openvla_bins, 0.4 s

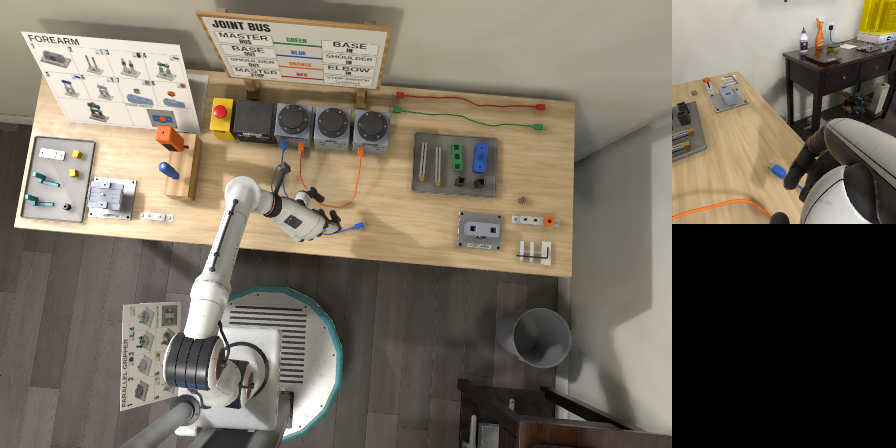R -23 -53 1341, 42 -29 86, 64 77 -4, 16, tips 24 40 154, 24 94 157, 9 62 105, -14 57 94, -30 55 85. Base. Camera 2205, 0 -14 -99

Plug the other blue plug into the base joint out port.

161 172 150 117 133 180 30 128 128 128 128 128 128 128 128 128 128 128 128 128 128 128 128 128 128
